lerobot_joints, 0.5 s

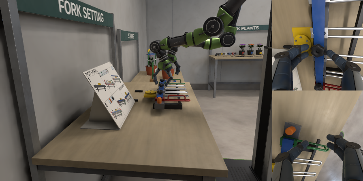R joints 0 5 91 14 -69 152, 526 -204 131, -16 -8 -98, -88 -44 17, 46, tips 0 -32 145, 12 31 147, -12 31 147. L joints -17 33 47 5 -109 11, 599 61 115, 18 -1 -98, -98 11 -18, 45, tips 0 32 145, 12 -31 146, -12 -31 147. Torso joints 836. Base. Camera 533 1370 396, 17 -95 -24, -99 -17 -4
{"right_j1.pos": -0.5, "right_j2.pos": 5.0, "right_j3.pos": 90.8, "right_j4.pos": 13.6, "right_j5.pos": -68.7, "right_j6.pos": 152.2, "right_grip.pos": 36, "right_thumb_x.pos": 0.0, "right_thumb_y.pos": -32.0, "right_thumb_z.pos": 145.4, "right_index_x.pos": 11.5, "right_index_y.pos": 31.1, "right_index_z.pos": 146.9, "right_middle_x.pos": -11.5, "right_middle_y.pos": 31.0, "right_middle_z.pos": 146.8, "left_j1.pos": -16.8, "left_j2.pos": 33.3, "left_j3.pos": 46.7, "left_j4.pos": 5.2, "left_j5.pos": -108.9, "left_j6.pos": 11.1, "left_grip.pos": 36, "left_thumb_x.pos": 0.0, "left_thumb_y.pos": 31.8, "left_thumb_z.pos": 145.4, "left_index_x.pos": 11.5, "left_index_y.pos": -30.6, "left_index_z.pos": 146.4, "left_middle_x.pos": -11.5, "left_middle_y.pos": -30.9, "left_middle_z.pos": 146.8, "t1.pos": 835.9, "forward.pos": 0.0, "left.pos": 0.0, "turn_left.pos": 0.0}

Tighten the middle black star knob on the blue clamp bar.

{"right_j1.pos": -0.5, "right_j2.pos": 5.0, "right_j3.pos": 90.8, "right_j4.pos": 13.6, "right_j5.pos": -68.7, "right_j6.pos": 152.2, "right_grip.pos": 36, "right_thumb_x.pos": 0.0, "right_thumb_y.pos": -31.6, "right_thumb_z.pos": 146.2, "right_index_x.pos": 11.5, "right_index_y.pos": 31.0, "right_index_z.pos": 147.0, "right_middle_x.pos": -11.5, "right_middle_y.pos": 30.5, "right_middle_z.pos": 146.8, "left_j1.pos": -14.2, "left_j2.pos": 27.5, "left_j3.pos": 56.3, "left_j4.pos": 29.9, "left_j5.pos": -86.8, "left_j6.pos": 82.7, "left_grip.pos": 36, "left_thumb_x.pos": 0.0, "left_thumb_y.pos": 31.3, "left_thumb_z.pos": 145.5, "left_index_x.pos": 11.5, "left_index_y.pos": -30.4, "left_index_z.pos": 146.6, "left_middle_x.pos": -11.5, "left_middle_y.pos": -31.4, "left_middle_z.pos": 146.7, "t1.pos": 835.9, "forward.pos": 0.0, "left.pos": 0.0, "turn_left.pos": 0.0}
